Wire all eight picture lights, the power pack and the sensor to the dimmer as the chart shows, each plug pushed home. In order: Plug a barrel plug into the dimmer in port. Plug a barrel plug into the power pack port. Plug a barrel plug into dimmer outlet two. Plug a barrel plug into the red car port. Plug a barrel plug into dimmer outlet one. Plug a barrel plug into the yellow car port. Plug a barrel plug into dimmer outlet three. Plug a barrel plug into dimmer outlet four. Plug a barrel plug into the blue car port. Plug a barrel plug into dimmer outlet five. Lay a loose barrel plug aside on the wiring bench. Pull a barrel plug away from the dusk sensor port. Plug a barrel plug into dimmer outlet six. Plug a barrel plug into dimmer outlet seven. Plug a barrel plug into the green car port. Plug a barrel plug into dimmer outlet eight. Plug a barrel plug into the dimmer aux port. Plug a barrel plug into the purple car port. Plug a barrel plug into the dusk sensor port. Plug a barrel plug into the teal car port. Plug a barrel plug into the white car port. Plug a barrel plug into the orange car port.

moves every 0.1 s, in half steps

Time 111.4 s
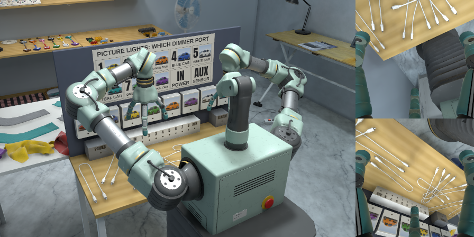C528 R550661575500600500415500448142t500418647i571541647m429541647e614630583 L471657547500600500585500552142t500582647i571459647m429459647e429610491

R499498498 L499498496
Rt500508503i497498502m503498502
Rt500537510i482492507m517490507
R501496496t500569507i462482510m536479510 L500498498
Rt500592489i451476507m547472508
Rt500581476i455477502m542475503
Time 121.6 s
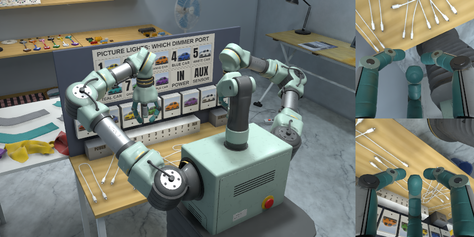C528 R550661574500600500415500448031t500475647i522512647m518490612e614630583 L471657546500600500585500552028t500519641i523487647m518510596e429610491

Rt500505497m501499492
Rt500505496m500500492
Rm500500493
Rt500504497m499500493
Rt500503497m499501493
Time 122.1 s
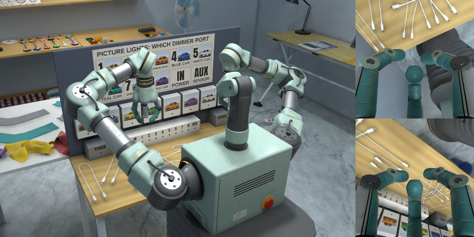C528 R550661574500600500415500448028t500481642i522512647m519489601e614630583 L471657546500600500585500552028t500519641i523487647m518510596e429610491

Rt500502498m499501494
hold
hold
R498502508499496498500t500457507i496498500m482510540
R497508520497492493500t500457506m468518551
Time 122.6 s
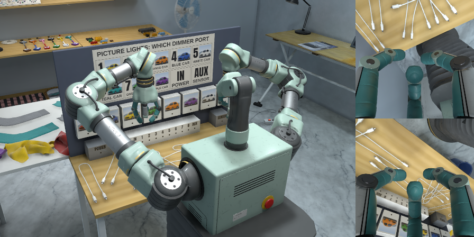C528 R550661575501600499415500447035t500464646i520512647m514492614e614630583 L471657546500600500585500552028t500519641i523487647m518510596e429610491

R498516536496484489500i496498500m469517545
R499524549495480487500t500485499i496497500
R500534564492474482500t500493500i496497500
R501544574493468478500t500492500i499499499m498501501
R502552581494466474500t500498502i489494495m510495495
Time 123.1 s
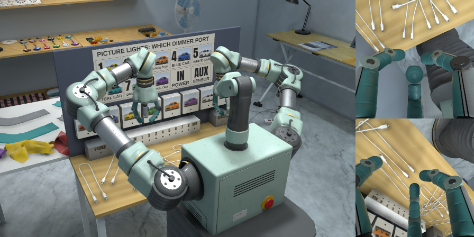C528 R550668587513599495425506434048t500436647i515508647m487507646e610628583 L471657546500600500585500552028t500519641i523487647m518510596e429610491

R501558582496464474500t500496499i498499500m500501500
R501564582496466474500t500507499
R501570582498466475500t500514499
R502576579500468475500t500518500
R503580577502468476500t500515500
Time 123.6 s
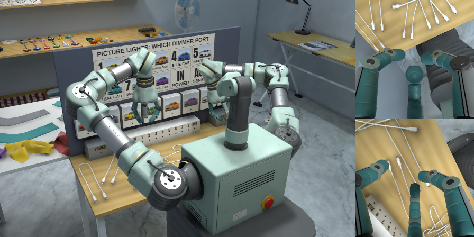C528 R551685608535594498450517415038t500449647i513507646m487508646e599627586 L470657546500600500585500552028t500519641i523487647m518510596e429610491

R504584571503470478500t500512499
R505586567503472480500t500512499
R506590563504474482500t500512500
R505592557504478484500t500511500
R504584546503482486500t500511500
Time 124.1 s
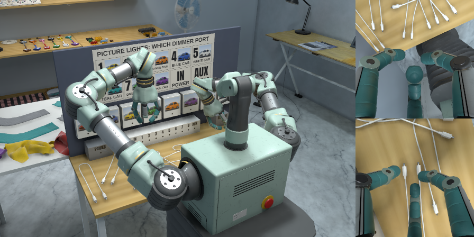C528 R553705624548587508471524407026t500467646i513507646m487508646e588636589 L470657546500600500585500552028t500519641i523487647m518510596e429610491

R503574533502486490500t500511500
R501556523503490495500t500511500
R501540515503494497500t500511500
R501520506t500505498i492496496m507495496
Rt500516492i478487485m522487485
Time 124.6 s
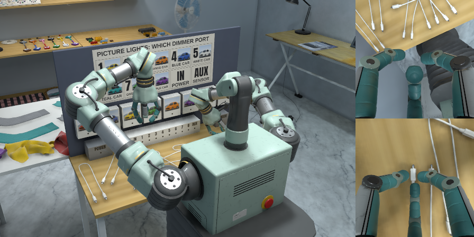C528 R553716629552585512478526406012t500481645i510506645m490506645e583645590 L470657546500600500585500552028t500519641i523487647m518510596e429610491

R500500498t500504501i501501501m499500501
Rt500508498i493496496m507496496
Rt500494504i507507505m492507505
Rt500497502m494505503
hold
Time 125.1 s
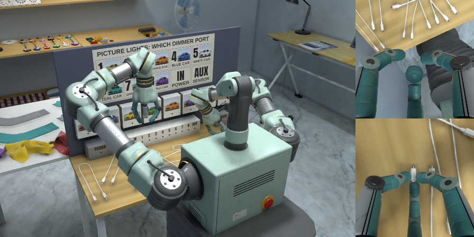C528 R553716629552585512478526406012t500484646i511506646m489506646e583645590 L470657546500600500585500552028t500519641i523487647m518510596e429610491

Rt500500501
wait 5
Ri510506500m509494498
Rm518489489
Rm518490488
Rm517490487
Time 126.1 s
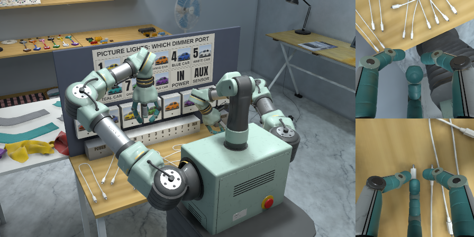C528 R553716629551585512478526406012t500485647i521512647m501499639e583645590 L470657546500600500585500552028t500519641i523487647m518510596e429610491

Rm515491485
Rm512493486
Rm508495488
Rm505498491
Rm503499492
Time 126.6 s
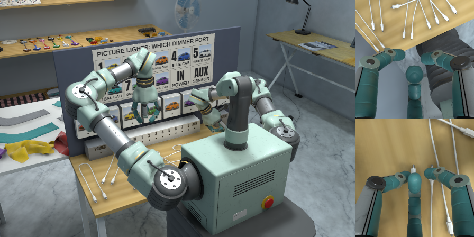C528 R553716629551585512478526406025t500485647i523513647m517490621e583645590 L470657546500600500585500552028t500519641i523487647m518510596e429610491

Rm502499492
Rm501499493
Rm501499493
Rm500500493
Rm500500493
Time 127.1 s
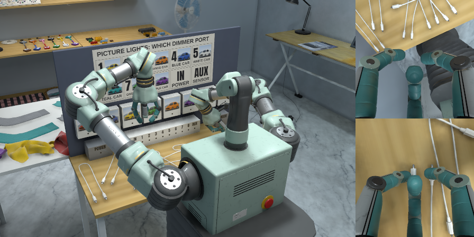C528 R553716629551585512478526406027t500485647i523513647m519489610e583645590 L470657546500600500585500552028t500519641i523487647m518510596e429610491

R500500498m500500493
R498502500m500500493
R496508501m499500493
R494510501500498500500m499500493
R496516501m499501494
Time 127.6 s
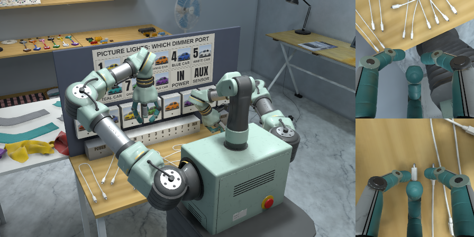C528 R553718629552585512478526406026t500485647i523513647m518489599e582646590 L470657546500600500585500552028t500519641i523487647m518510596e429610491

R496518501
R496522501
R498522500
R499520498
R500516498
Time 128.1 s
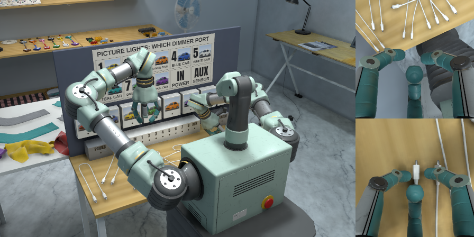C528 R552723630552585512479526406026t500485647i523513647m518490595e580650590 L470657546500600500585500552028t500519641i523487647m518510596e429610491

R500512498
R500508498
hold
hold
hold
R503500497
